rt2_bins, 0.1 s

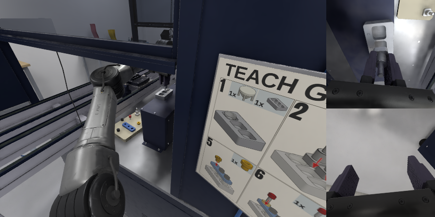R 221 -130 629, 0 0 -100, 0 100 0, 94. L 240 815 1073, 0 0 -100, -62 79 0, 18. Base. Head 85 33. Camera 168 89 1376, 7 84 -54, 100 -9 0

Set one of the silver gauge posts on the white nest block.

0 128 128 128 128 128 128 0 128 128 126 128 128 128 255 128 128 128 128 128
